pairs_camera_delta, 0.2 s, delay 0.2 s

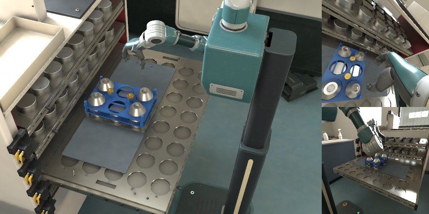R -111 -189 1697, -1 68 73, -78 -47 42, 70, tips 15 4 124, 24 89 125, 6 89 125, -10 40 66, -22 39 59. Base. Camera 1394, 1 -68 -73

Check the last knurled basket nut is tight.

done
